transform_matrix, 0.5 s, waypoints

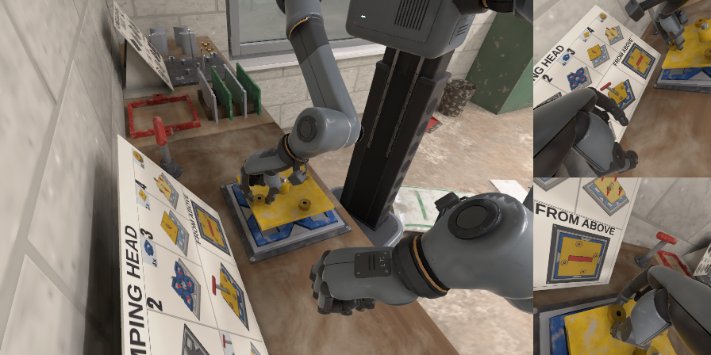R 606 57 863, -1 0 -100, 39 -92 0, 10, tips 15 28 123, 25 64 125, 6 45 64, -13 42 56. L 686 327 915, 0 0 -100, -57 82 0, 24, tips 17 -19 124, 26 -74 125, 6 -44 75, -13 -41 66. Camera 906 402 1324, -51 -55 -66, -75 66 2
right matrix: 0.919 0.393 -0.006 0.606 0.393 -0.919 -0.004 0.057 -0.007 0.001 -1.000 0.863; gripper: 0.010; thumb: 0.015 0.028 0.123; index: 0.025 0.064 0.125; middle: 0.006 0.045 0.064; ring: -0.013 0.042 0.056
left matrix: -0.821 -0.571 -0.001 0.686 -0.571 0.821 0.001 0.327 0.000 0.002 -1.000 0.915; gripper: 0.024; thumb: 0.017 -0.019 0.124; index: 0.026 -0.074 0.125; middle: 0.006 -0.044 0.075; ring: -0.013 -0.041 0.066

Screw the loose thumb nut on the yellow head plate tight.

right matrix: 0.919 0.393 -0.006 0.606 0.393 -0.919 -0.003 0.057 -0.007 0.000 -1.000 0.863; gripper: 0.000; thumb: 0.021 0.047 0.118; index: 0.023 0.047 0.119
left matrix: -0.821 -0.571 -0.002 0.686 -0.571 0.821 0.001 0.328 0.001 0.002 -1.000 0.915
